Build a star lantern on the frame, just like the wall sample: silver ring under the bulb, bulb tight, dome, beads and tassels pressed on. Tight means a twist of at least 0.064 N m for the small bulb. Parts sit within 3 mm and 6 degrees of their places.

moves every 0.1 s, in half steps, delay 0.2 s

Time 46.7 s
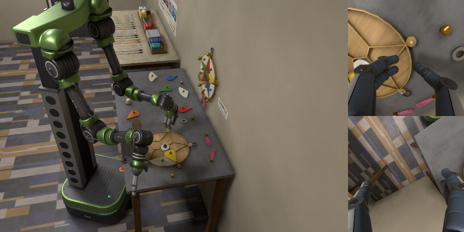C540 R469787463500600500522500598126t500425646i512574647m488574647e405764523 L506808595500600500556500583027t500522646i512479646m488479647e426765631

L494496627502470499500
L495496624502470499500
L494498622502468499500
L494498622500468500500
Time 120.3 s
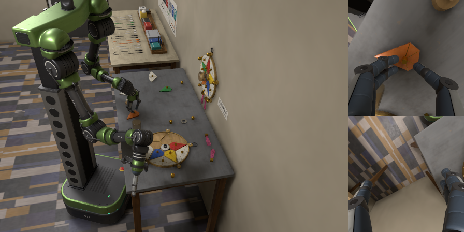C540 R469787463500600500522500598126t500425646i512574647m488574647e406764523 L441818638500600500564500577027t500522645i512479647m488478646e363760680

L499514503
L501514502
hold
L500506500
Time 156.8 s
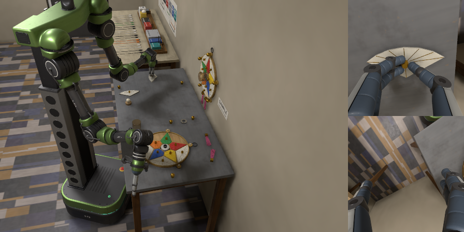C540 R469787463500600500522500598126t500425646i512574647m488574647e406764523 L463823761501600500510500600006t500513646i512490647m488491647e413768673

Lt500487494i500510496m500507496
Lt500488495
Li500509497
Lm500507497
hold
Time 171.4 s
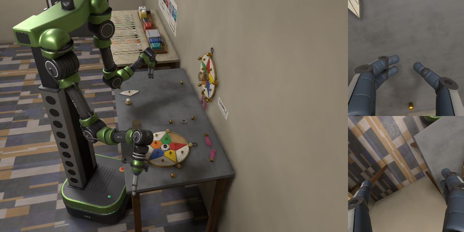C540 R471786463499600500520501598126t500425646i512574647m488574647e406764520 L462809734500600499506501600027t500523646i512479647m488479646e402771654

B504445538
B505439542
B506436544
B505438543
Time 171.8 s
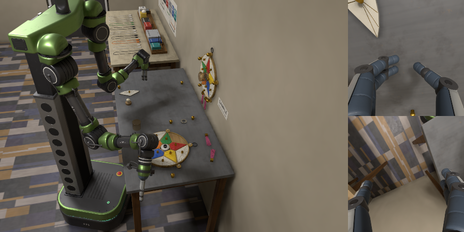C540 R480787453500600500512500599126t500425646i512574647m488574647e412764503 L447808722500600500498500600027t500523646i512479647m488478646e394771636

B505443540
B504450534
B503460527
B501473519
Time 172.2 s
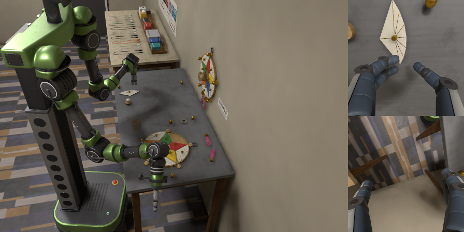C540 R495787442499600500499500600126t500425646i512574647m488574647e420764485 L429808706500600500486500599027t500523646i512479647m488478646e387771615

B501487510
hold
hold
L498502504
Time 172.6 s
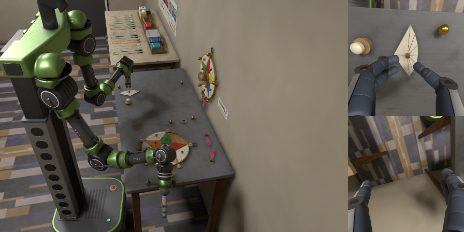C540 R501787438499600500495499600126t500425646i512574647m488574647e423764480 L422808698500600500481500598027t500523646i512479647m488478646e385771608

hold
hold
hold
hold
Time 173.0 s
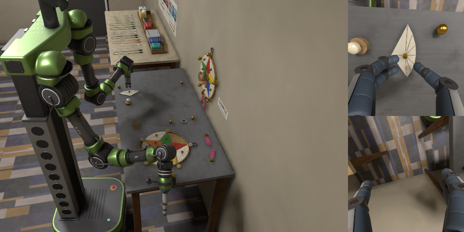C540 R500787440499600500495500600126t500425646i512574647m488574647e423764480 L422808700500600500481500598027t500523646i512479647m488478646e385771608

hold
hold
L499514503
L500528504
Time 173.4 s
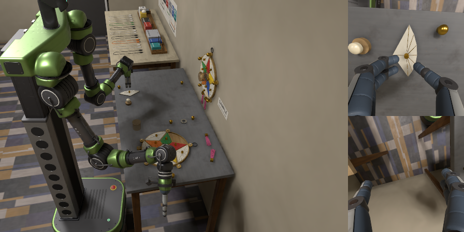C540 R500787439499600500495500600126t500425646i512574647m488574647e423764480 L422808699500600500481500598027t500523646i512479647m488478646e385771608

L499538505
L499540505
L499536505
L500530504
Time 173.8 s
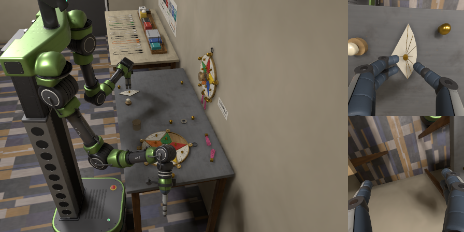C540 R500787439499600500495500600126t500425646i512574647m488574647e423764480 L422813700500600500481500598027t500523646i512479647m488478646e385771608

L499518503500502500500
hold
hold
hold
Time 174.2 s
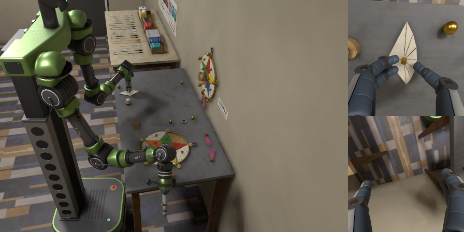C540 R500787439499600500495500600126t500425646i512574647m488574647e423764480 L423818701500600500482500598027t500523646i512479647m488478646e385771608

hold
L501502497
L502506496502500499500
L502510496
L503512498
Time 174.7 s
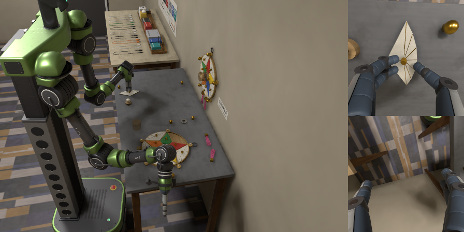C540 R500787439499600500495500600126t500425646i512574647m488574647e423764480 L423818701500600500482500598027t500523646i512479647m488478646e385771608

L502512499
L502512499
L499512498
L499512498
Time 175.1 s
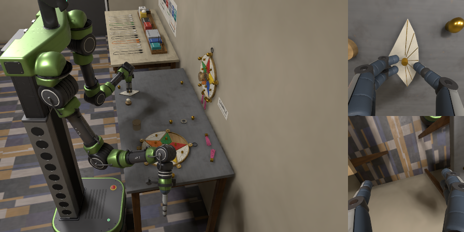C540 R500787439499600500495500600126t500425646i512574647m488574647e423764480 L424821700500600500482500598027t500523646i512479647m488478646e385771608

L497512499
L497508499
hold
hold
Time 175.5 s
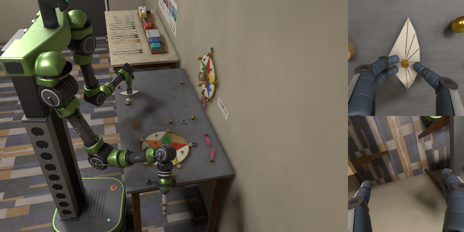C540 R500787439499600500495500600126t500425646i512574647m488574647e423764480 L424823700500600500482500598027t500523646i512479647m488478646e385771607

hold
L499500498t500494500i500505500m500505500
hold
Li500505500
Lt500494500i500505500m500505500
Lt500494500i500505500m500505500
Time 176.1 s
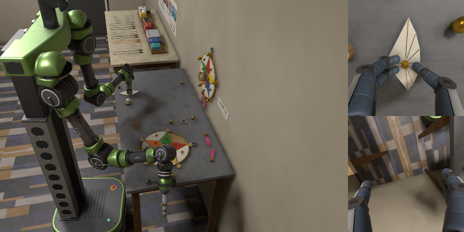C540 R500787439499600500495500600126t500425646i512574647m488574647e423764480 L424823700500600500482500598019t500518646i512483647m488482646e385771607

Li500505500m500505500
Lt500494500i500505500m500505500
L498500501t500500499i500505500m500505500
Li500505500m500505500
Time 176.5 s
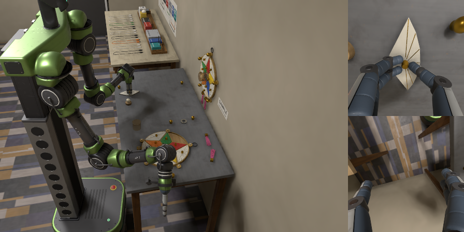C540 R500787439499600500495500600126t500425646i512574647m488574647e423764480 L424823700500600500482500598008t500513646i512488647m488487647e385771607

Lt500499500i500501500m500501500
Lt500491497i500503498m500502498
Lt500484494i500506497m500506497
Lt500481491i500511495m500510495
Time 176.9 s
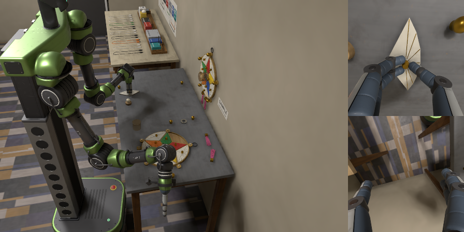C540 R500787439499600500495500600126t500425646i512574647m488574647e423764480 L424823700500600500482500598006t500514646i512490647m488490647e385771607

Li500512495m500511495
Lt500485493
hold
L497494499i500512495m500510496
